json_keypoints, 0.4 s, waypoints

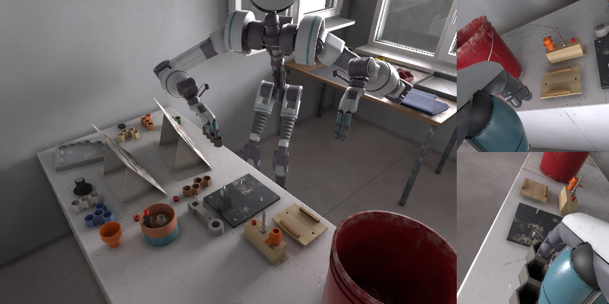R 532 -159 175, -16 12 -98, 61 79 0, 59, tips 21 5 154, 22 112 155, 8 56 79. L 490 437 317, 0 0 -100, -100 0 0, 119, tips 21 14 152, 30 -130 154, 6 -130 154. Base. Camera 1724 464 1028, -74 -33 -59, -40 92 -2
{"right": {"points": [550.3, -173.7, 292.4, 507.3, -190.6, 174.8, 555.9, -128.3, 174.6], "thumb": [20.8, 4.6, 153.6], "index": [22.0, 112.4, 155.0], "middle": [8.5, 55.5, 79.3]}, "left": {"points": [489.8, 436.7, 437.1, 420.3, 436.6, 317.1, 559.3, 436.6, 317.1], "thumb": [21.4, 13.5, 151.9], "index": [29.9, -129.6, 153.6], "middle": [5.8, -130.1, 154.5]}, "base": [0.0, 0.0, 0.000]}

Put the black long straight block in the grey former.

{"right": {"points": [592.3, -220.4, 375.8, 552.7, -225.7, 258.2, 599.0, -181.2, 258.1], "thumb": [23.2, 33.8, 152.1], "index": [24.3, 82.4, 153.9], "middle": [8.5, 55.6, 79.2]}, "left": {"points": [489.7, 436.8, 437.2, 420.1, 436.8, 317.2, 559.1, 436.7, 317.2]}}
